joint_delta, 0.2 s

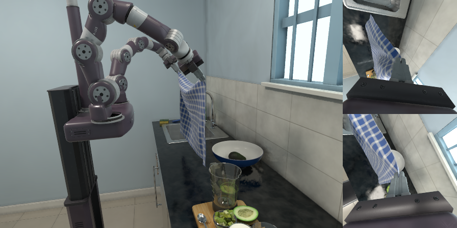R joints 3 -15 30 108 59 31 51, 475 -109 1443, 60 41 -69, 80 -28 53, 2. L joints 52 23 27 50 -141 -76 27, 477 505 1445, 55 -30 -78, 83 6 56, 2. Torso joints 992. Camera 213 -1038 1513, 12 96 -24, 99 -14 -6

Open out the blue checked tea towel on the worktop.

R503508505504526493468498 L499498509508503516501498 T504
